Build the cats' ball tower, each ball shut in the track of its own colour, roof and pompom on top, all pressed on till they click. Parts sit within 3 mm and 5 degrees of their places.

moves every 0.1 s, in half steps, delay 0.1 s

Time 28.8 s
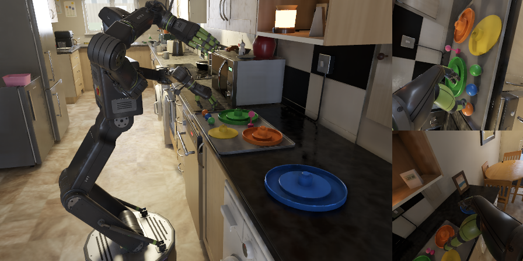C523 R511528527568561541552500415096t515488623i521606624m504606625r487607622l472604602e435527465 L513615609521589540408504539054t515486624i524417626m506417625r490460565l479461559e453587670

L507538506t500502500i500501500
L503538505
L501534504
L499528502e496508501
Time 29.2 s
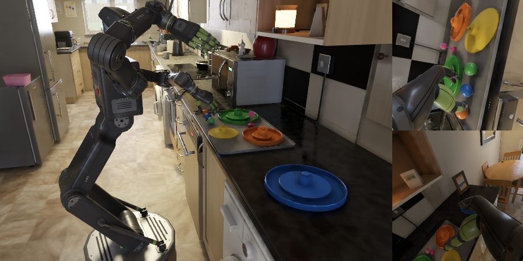C523 R511528527568561541552500415096t515488623i521606624m504606625r487607622l472604602e435527465 L514623610521589540408504539057t515489624i524417626m506417625r490460566l479461560e451592670

L499516502
hold
hold
hold
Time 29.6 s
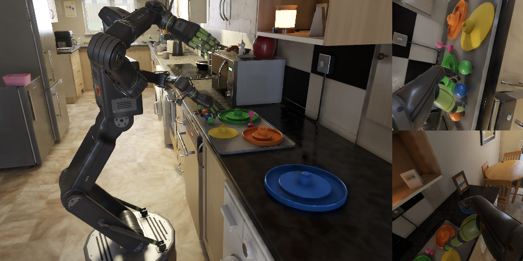C523 R511528527568561541552500415096t515488623i521606624m504606625r487607622l472604602e435526465 L514626610521589540408504539057t515489624i524417626m506417625r490460566l479461560e451592670

hold
Lt500495500i500505500m500505500
hold
Lt500495500i500505500m500505500
Lt500496500i500505500m500505500
L498498499t500496500i500506500m500505500
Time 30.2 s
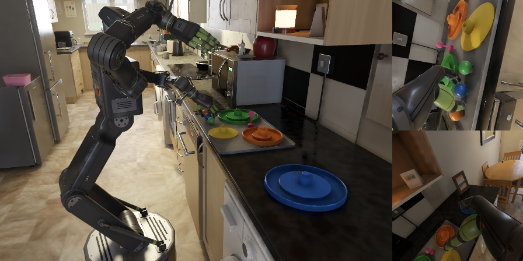C523 R511528527568561541552500415096t515488623i521606624m504606625r487607622l472604602e435526465 L514626610521589540408504539047t515484624i524422626m506422625r490460566l479461560e451592670

Lt500496500i500506500m500505500
Lt500496500i500506500m500505500
L498498501t500496500i500506500m500505500
Lt500496500i500506500m500505500
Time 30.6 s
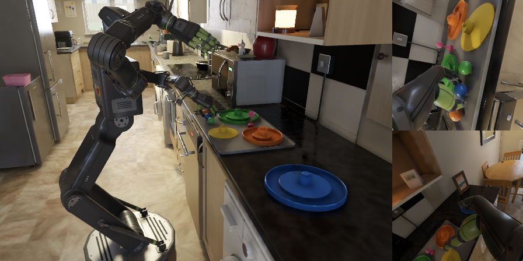C523 R511528527568561541552500415096t515488623i521606624m504606625r487607622l472604602e435526465 L515626610521589540408504539036t515480624i524429626m506429625r490460566l479461560e451592670

Lt500501500i500501500m500505500
Lt500499500i500503499m501500500
L498492501t500492499i499506499m500502499r500500499l500500499
L498482501t501484497i499509498m500505498r500500497l501500497
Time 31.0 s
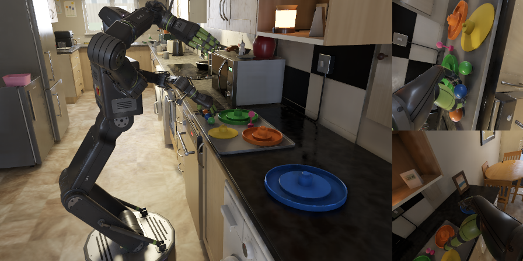C523 R511528527568561541552500415096t515488623i521606624m504606625r487607622l472604602e435526465 L515626610521589540408504539034t515480625i524431626m506432626r490460566l479461560e451592670

L498466501t501485497i499507498
L498456501t502485497i499509498m500506498r500500497
L498448501r500500497l501500497
L498442501
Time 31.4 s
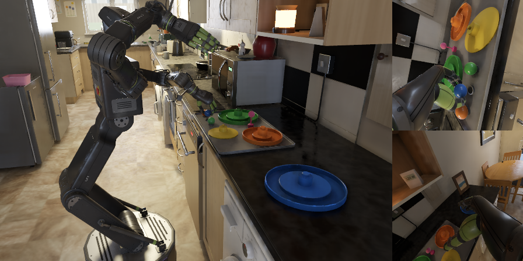C523 R511528527568561541552500415096t515488623i521606624m504606625r487607622l472604602e435526465 L514619610521589540408504539031t515478625i524431626m506432625r490460563l479461557e452588670

L498444501r500500497
L498454501r500500497l500500498
L499472502
L498490499
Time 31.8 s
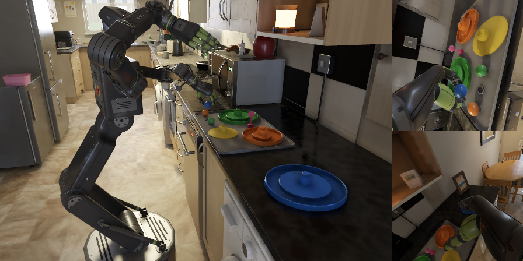C523 R511528527568561541552500415096t515488623i521606624m504606625r487607622l472604602e435526465 L514608610521589540408504539031t515478625i524432626m506432625r490460559l479461554e454583670

Lr500499498l500499498
L498498501
hold
Lr499499499l500499499 B500497499
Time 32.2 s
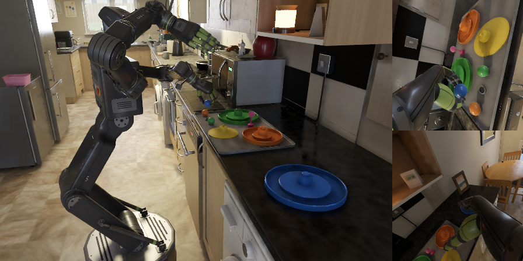C523 R511528527568561541552500415096t515488623i521606624m504606625r487607622l472604602e435526465 L514608610521589540408504539031t515478625i524432626m506432625r491460557l479460552e454583669

B499491497
B497485495
Lt502485497r500498499l500499500 B496479494
B496473492
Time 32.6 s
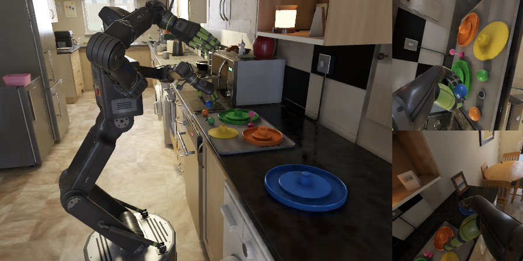C523 R512528521568561540551500414096t515488623i521606624m504606625r487607622l472604602e435527459 L517608604522589540409504540031t515478625i524432626m506432625r490459556l478459551e457583663

B495468490
B494463489
B493458487
B493454486
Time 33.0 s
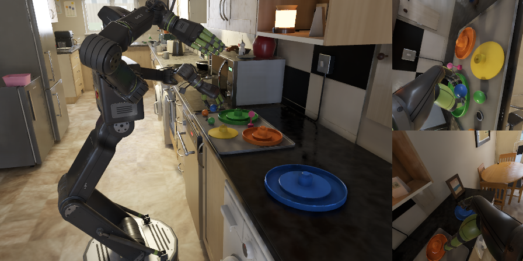C523 R515528502569561538548500412096t515488623i521606624m504606625r487607622l472604602e436527442 L522608584523589539410504543031t515478625i524432626m506432625r490457556l478458551e465583646

B492450485
B491448484
B490444483
B491443482
